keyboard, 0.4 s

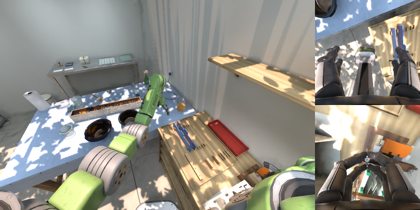R 586 693 116, 0 100 0, 75 0 66, 0, tips 18 -8 146, 18 7 146, -18 6 146, -18 -8 146. L 1 560 520, 0 100 0, 100 0 6, 126, tips 18 74 147, 18 -74 147, -18 -74 147, -18 74 147. Base. Camera 842, 0 68 73, 100 0 0

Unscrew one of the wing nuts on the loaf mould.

R> q8 index 0 -1 -1 ring 0 1 0
